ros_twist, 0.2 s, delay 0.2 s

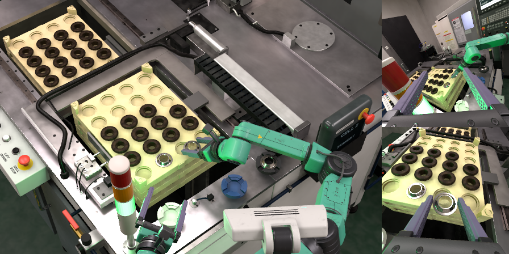R 603 -204 129, 77 10 -63, 13 -99 0, 55. L 372 60 372, 63 -76 -12, -76 -58 -31, 80. Camera -296 513 1686, 49 -38 -79, -62 -79 0

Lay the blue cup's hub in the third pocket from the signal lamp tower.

right_twist: {linear: {x: 0.025, y: 0.008, z: -0.002}, angular: {x: 0.00, y: 0.00, z: 0.04}}
right_gripper: {position: 0.043}
left_twist: {linear: {x: 0.000, y: 0.000, z: 0.000}, angular: {x: 0.00, y: 0.00, z: 0.00}}
left_gripper: {position: 0.080}
